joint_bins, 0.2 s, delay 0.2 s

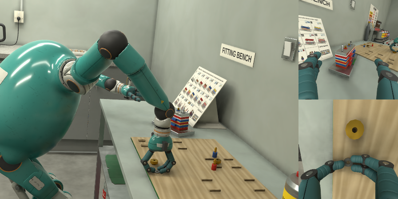R joints 65 132 -85 119 110 -41 9, 263 -553 8, 0 0 -100, 98 -21 0, 13, tips 0 -17 129, 12 13 130, -12 13 130. L joints 73 65 -59 111 15 4 144, 556 10 129, 42 -90 -9, -91 -42 0, 126, tips 0 75 145, 12 -74 147, -12 -74 147. Torso joints 367. Base. Camera -487 -1551 583, 55 80 -24, 84 -54 11

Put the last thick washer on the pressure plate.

129 129 129 128 129 126 127 19 128 128 128 128 128 128 128 128 129 128 128 128 128 128 128 128 255 128 128 128 128 128 128 128 128 128 128 128 128 128
